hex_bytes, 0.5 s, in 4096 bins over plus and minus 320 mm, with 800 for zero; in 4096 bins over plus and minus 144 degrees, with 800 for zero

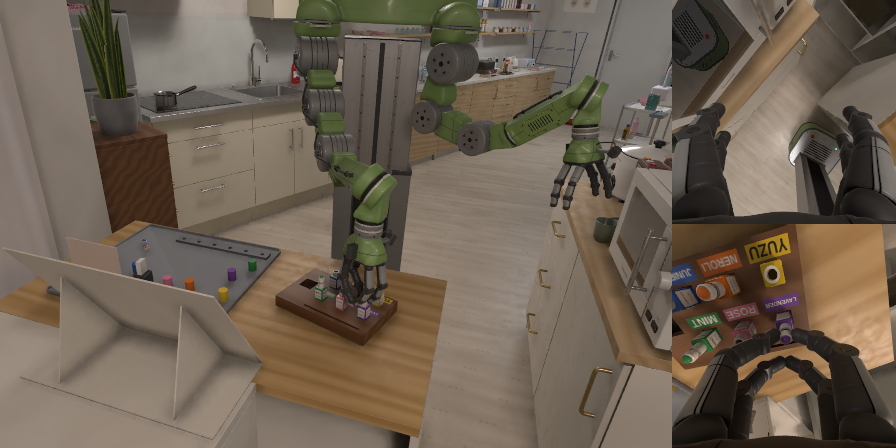R 73 579 839, -6 99 -9, 69 -2 -72, 9, tips 19 -10 147, 18 15 147, -18 7 146, -18 -5 146. L 638 419 1071, 14 98 -16, -91 6 -41, 126, tips 18 74 147, 18 -74 147, -18 -74 147, -18 74 147. Base. Camera 672, 2 43 90, 100 -4 0

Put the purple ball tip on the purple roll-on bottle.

800800800800800800EBE8007E180980082B80B8008248098007D880E800800800800800800000800800800800800800800800800800800800800800800
